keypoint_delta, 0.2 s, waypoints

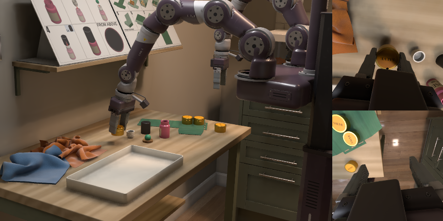R 257 393 2051, 0 100 0, 38 0 93, 94. L -166 498 1659, -18 98 12, 56 0 83, 48. Base. Camera 560, 1 25 97, 100 -3 0

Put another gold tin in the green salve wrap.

R501500500499499500499500500 L525468522497500485512500517 B500500500
